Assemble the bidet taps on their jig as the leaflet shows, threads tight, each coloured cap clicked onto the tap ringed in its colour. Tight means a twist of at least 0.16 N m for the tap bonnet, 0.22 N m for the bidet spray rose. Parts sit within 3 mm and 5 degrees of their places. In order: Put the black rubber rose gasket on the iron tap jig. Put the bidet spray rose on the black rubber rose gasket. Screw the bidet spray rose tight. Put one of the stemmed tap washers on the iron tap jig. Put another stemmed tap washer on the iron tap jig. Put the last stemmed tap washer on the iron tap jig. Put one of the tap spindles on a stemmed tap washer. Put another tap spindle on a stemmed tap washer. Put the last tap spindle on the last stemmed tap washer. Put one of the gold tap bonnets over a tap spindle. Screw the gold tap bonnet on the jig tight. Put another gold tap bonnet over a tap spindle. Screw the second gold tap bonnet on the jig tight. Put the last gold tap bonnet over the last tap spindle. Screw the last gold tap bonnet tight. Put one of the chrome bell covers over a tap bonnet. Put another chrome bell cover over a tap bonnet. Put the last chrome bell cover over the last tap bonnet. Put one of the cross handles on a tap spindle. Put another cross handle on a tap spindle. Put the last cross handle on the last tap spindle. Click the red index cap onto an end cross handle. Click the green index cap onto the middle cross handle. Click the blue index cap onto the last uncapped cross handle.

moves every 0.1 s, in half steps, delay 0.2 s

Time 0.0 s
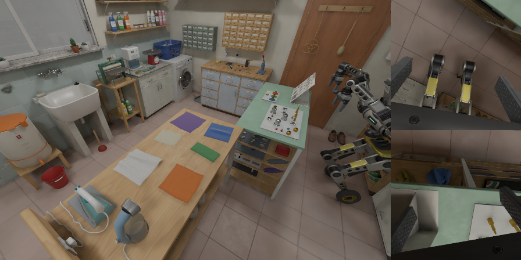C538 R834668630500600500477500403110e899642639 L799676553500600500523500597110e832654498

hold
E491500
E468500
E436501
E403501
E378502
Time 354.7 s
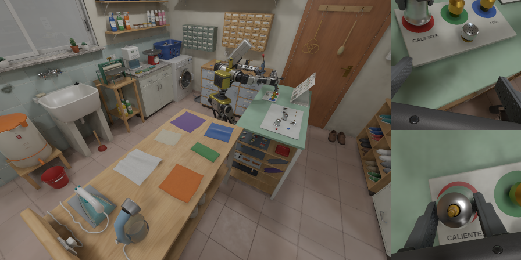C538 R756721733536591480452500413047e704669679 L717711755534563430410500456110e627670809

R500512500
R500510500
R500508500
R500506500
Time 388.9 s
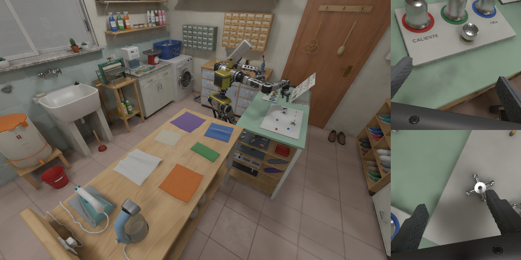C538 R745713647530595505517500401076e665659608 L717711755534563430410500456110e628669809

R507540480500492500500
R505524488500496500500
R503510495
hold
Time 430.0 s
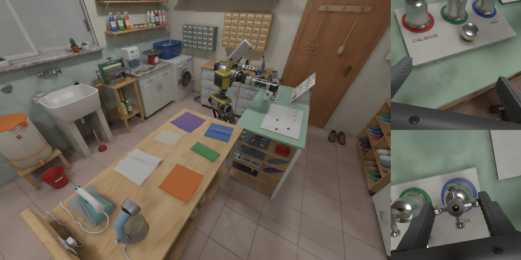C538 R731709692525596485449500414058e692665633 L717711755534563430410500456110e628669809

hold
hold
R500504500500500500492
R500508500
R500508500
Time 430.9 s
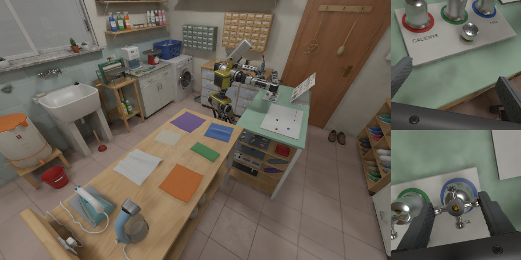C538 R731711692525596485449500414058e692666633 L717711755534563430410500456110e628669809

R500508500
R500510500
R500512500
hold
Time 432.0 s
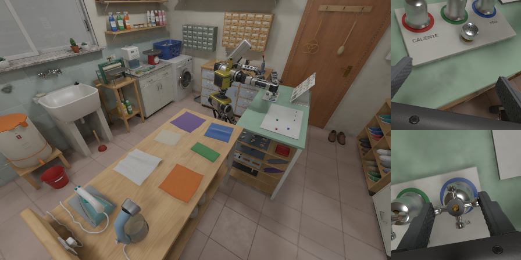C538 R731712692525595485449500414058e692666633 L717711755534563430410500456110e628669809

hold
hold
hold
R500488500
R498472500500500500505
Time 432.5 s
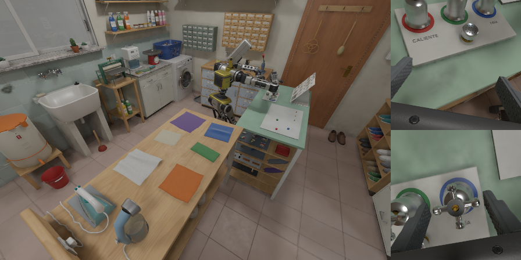C538 R731712692525595485449500414070e692666633 L717711755534563430410500456110e628669809

R497452495
R493442481500500500493
R490458451500502500500
R485480423500506500493
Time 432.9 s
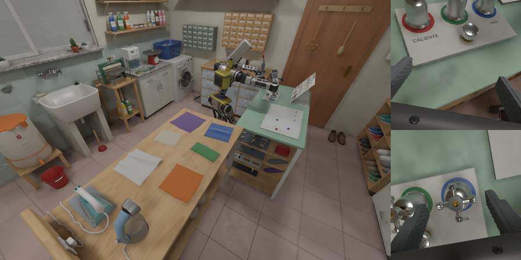C538 R730705691526595485449500414073e692665633 L717711755534563430410500456110e628669809

R484494409500506500500
R483496407500506500494
R482498410500506500500
R478500413500506502500
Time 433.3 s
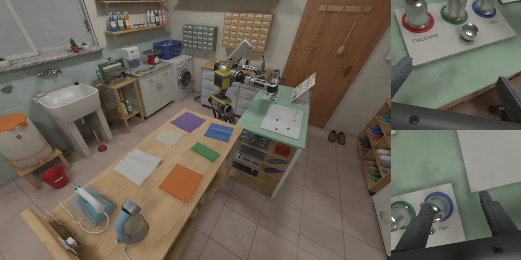C538 R727700674525595484446500416055e683662622 L717711755534563430410500456110e628669809

R476502411
R473504410500504500497e419492454
R469506411500504500500
R469508411500504502500
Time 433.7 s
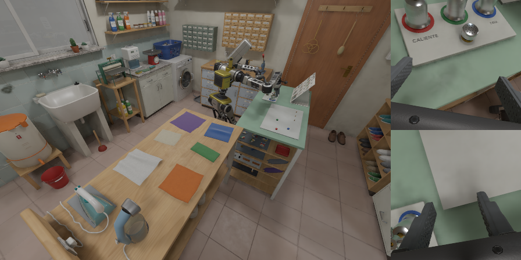C538 R722700655524596483443500418052e667658609 L717711755534563430410500456110e628669809

R469512409499504502500
R471514410500504500496
R469512411500504500500
R470510413500504502500
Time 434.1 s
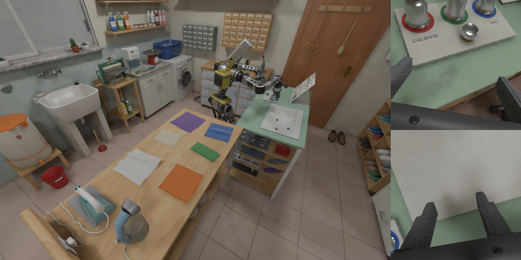C538 R715703633523596483440500420048e643656601 L717711755534563430410500456110e628669809

R470510413500504502500e433504496
R471512410500504500496e436508499
R471514408500504500500e443506502
R469512407500504502500e451504504
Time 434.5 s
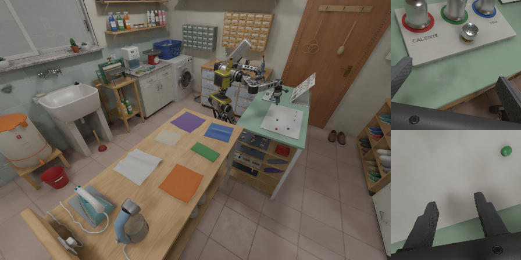C538 R708705613522596483438500422044e627657600 L717711755534563430410500456110e628669809

R469512409500504500500e456504505
R469510411500504500497e464506505
R471508410500504500500e472504505
R469510409500504502500e476506504
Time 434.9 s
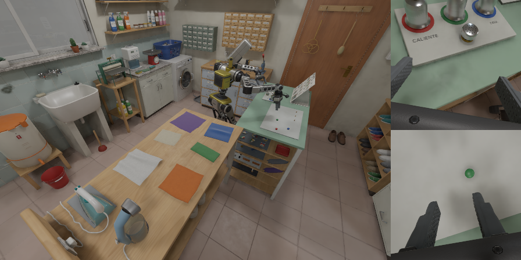C538 R702708595521596483436500423041e619657601 L717711755534563430410500456110e628669809

R472510412499504502500e486506503 Le500504500
R472508414498504500496e494502501
R472508414500504500500e496508501
R472508414500504500500e502508500
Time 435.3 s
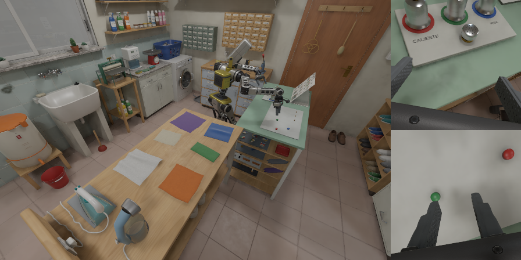C538 R696710576520597483434500425037e615658602 L717712755534563430410500456110e628669809

R476526419e511514495
R482540428500502500500e517520496
R490552445e518524498
R495556462498502500500e516526498
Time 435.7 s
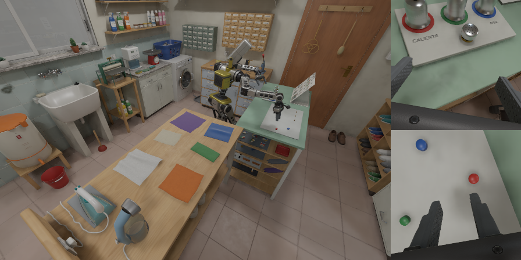C538 R690714558519597483432500427037e615661601 L717711755534563430410500456110e628669809

R499542480
R499526488
R499510494
hold
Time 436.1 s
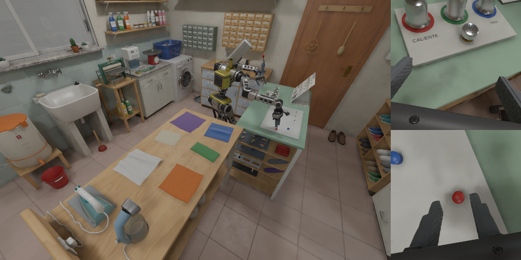C538 R689725550519597482431500427037e619666601 L717711755534563430410500456110e628669809

hold
R500508500500500500496
R500518500
R502524500500500500496
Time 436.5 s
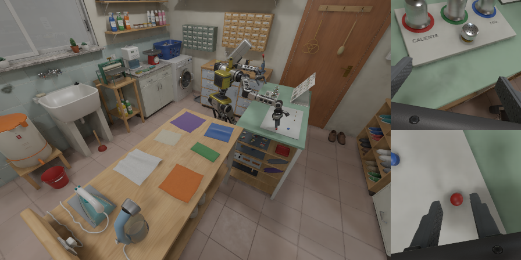C538 R688726550519597482431500427034e619666601 L717711755534563430410500456110e628669809

R503524497500500500494
R503520497
R501516498
R500510500
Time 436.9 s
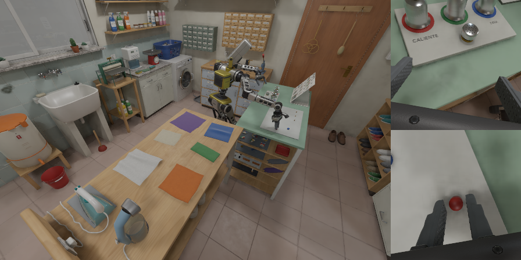C538 R689731549519597482431500427027e621668601 L717711755534563430410500456110e628669809

hold
R500500500
R500500498500500500494
hold
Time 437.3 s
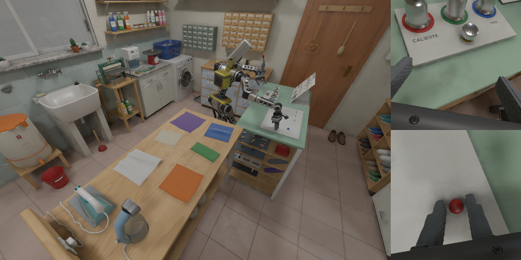C538 R689732549519597482431500427027e621669601 L717711755534563430410500456110e628669809

R500500500500500500494
hold
R500498500500500500494
hold
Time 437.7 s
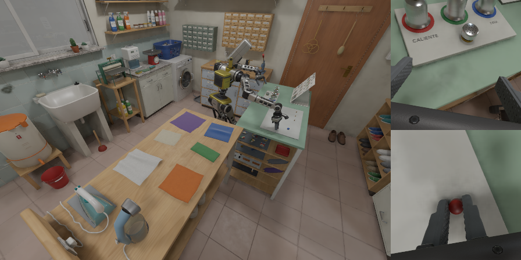C538 R689732549519597482431500427019e621669601 L717711755534563430410500456110e628669809

R500500500500500500494
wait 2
R499488502
R500474506
R500454508
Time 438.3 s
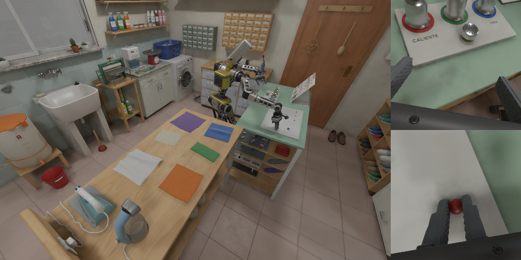C538 R689731549519597482431500427018e620668601 L717711755534563430410500456110e628669809

R501440514e488480501
R512446538
R522462565
R528476580
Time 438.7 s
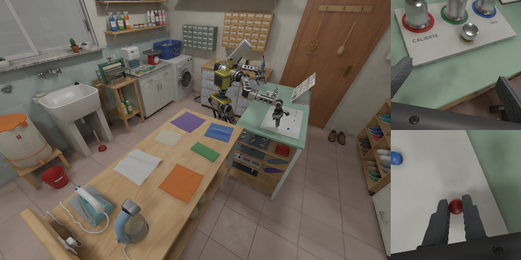C538 R689722551519597482431500427018e619665601 L717711755534563430410500456110e628669809

R529482583
R530484585e502494500
R532484587e508498498
R532486589
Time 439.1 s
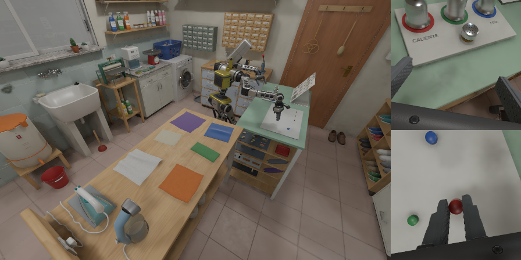C538 R695715569519596481431499427018e616660601 L717711755534563430410500456110e628669809

R532486587
R531486585
R531484583e532496496
R531486583e538502497
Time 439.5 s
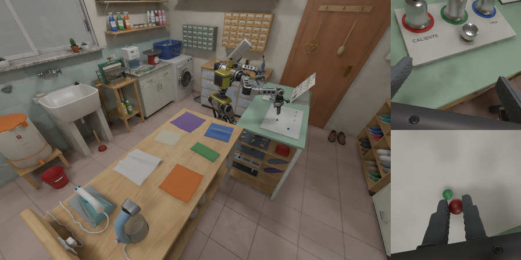C538 R702712586519596482431500427018e619659601 L717711755534563430410500456110e628669809

R531486583
R530486585
R530486585
R531486583
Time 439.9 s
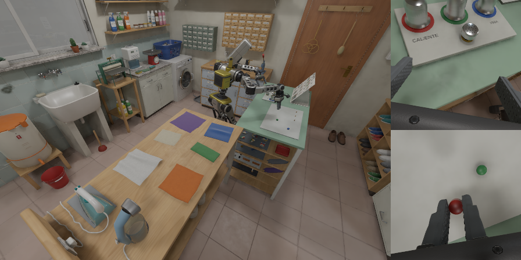C538 R709709607519596482431500427018e630657600 L717711755534563430410500456110e628669809

R531486583e565506506
R533486584
R536484586
R534484586
